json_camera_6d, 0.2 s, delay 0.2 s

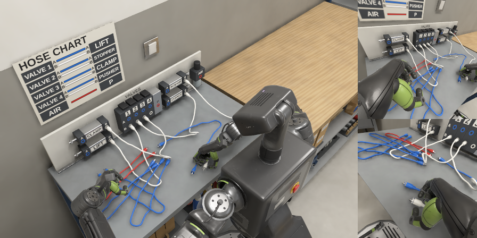R 115 216 1417, -9 94 33, -92 -20 34, 15, tips 17 26 106, 17 68 107, 6 44 75, -10 40 66, -21 39 60. L -192 233 1154, 62 30 72, 46 61 -64, 14, tips 17 -26 107, 17 -68 108, 7 -44 74, -10 -41 66, -21 -39 60. Base. Camera 1147, -4 -71 -70
{"right": {"position": [0.115, 0.216, 1.417], "rotation": [-0.387, 0.269, -0.882, -0.918, -0.202, 0.341], "gripper": 0.015, "thumb": [0.017, 0.026, 0.106], "index": [0.017, 0.068, 0.107], "middle": [0.006, 0.044, 0.075], "ring": [-0.010, 0.040, 0.066], "little": [-0.021, 0.039, 0.060]}, "left": {"position": [-0.192, 0.233, 1.154], "rotation": [0.637, -0.731, -0.247, 0.456, 0.615, -0.643], "gripper": 0.014, "thumb": [0.017, -0.026, 0.107], "index": [0.017, -0.068, 0.108], "middle": [0.007, -0.044, 0.074], "ring": [-0.010, -0.041, 0.066], "little": [-0.021, -0.039, 0.060]}, "base": [0.000, 0.000, 0.000]}

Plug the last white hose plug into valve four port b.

{"right": {"position": [0.116, 0.217, 1.418], "rotation": [-0.392, 0.268, -0.880, -0.917, -0.197, 0.348], "gripper": 0.007, "thumb": [0.017, 0.031, 0.106], "index": [0.017, 0.061, 0.108], "middle": [0.006, 0.044, 0.075], "ring": [-0.010, 0.040, 0.066], "little": [-0.022, 0.039, 0.060]}, "left": {"position": [-0.192, 0.233, 1.155], "rotation": [0.637, -0.730, -0.246, 0.456, 0.615, -0.643], "gripper": 0.015, "thumb": [0.017, -0.026, 0.107], "index": [0.017, -0.068, 0.108], "middle": [0.007, -0.044, 0.074], "ring": [-0.010, -0.041, 0.066], "little": [-0.021, -0.039, 0.060]}, "base": [0.000, 0.000, 0.000]}
